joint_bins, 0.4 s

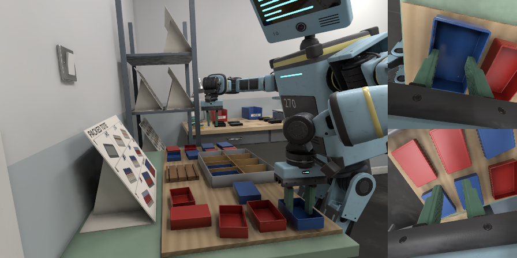R joints 102 56 -85 117 -90 93 -21, 413 -255 174, 0 0 -100, 99 -14 0, 29. L joints 76 85 -86 125 -106 72 -47, 313 404 39, 0 0 -100, 100 0 0, 40. Torso joints 491. Base. Camera 610 909 344, -8 -98 -16, -99 9 -5

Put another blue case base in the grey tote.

128 128 128 128 128 128 128 68 138 134 140 136 143 145 125 104 128 128 128 128
